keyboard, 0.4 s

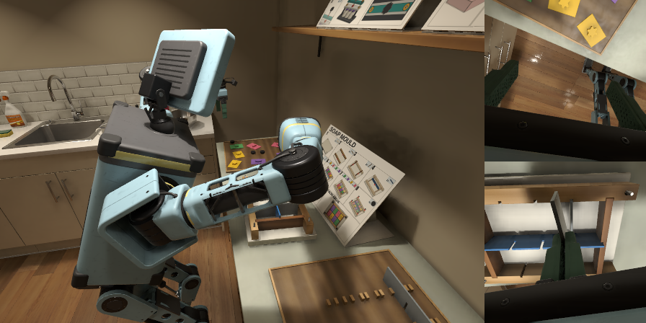R 154 512 731, 0 100 0, 29 0 -96, 3. L -122 393 1203, 0 100 0, 33 0 -94, 110. Base. Camera 674, -2 49 87, 100 4 0

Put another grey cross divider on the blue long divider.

R> a23 f17 w40 e10 x3
